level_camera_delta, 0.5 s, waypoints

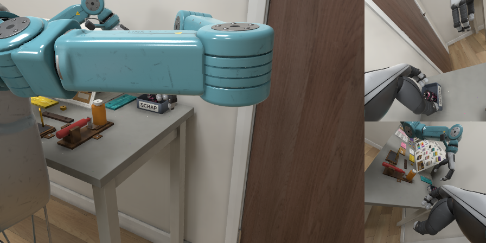R -36 315 754, -1 100 0, -43 -1 90, 45, tips 15 17 124, 23 77 125, 6 77 125. L -158 309 1007, 0 100 0, -100 0 -6, 55, tips 15 -12 125, 24 -82 126, 6 -82 125. Base. Camera 1277, 1 45 89, 100 -1 0

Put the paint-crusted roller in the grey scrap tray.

R500499500t500500500i500500500m500500500 L497498496499501500501t500501500i500501500m500501500 B500500500
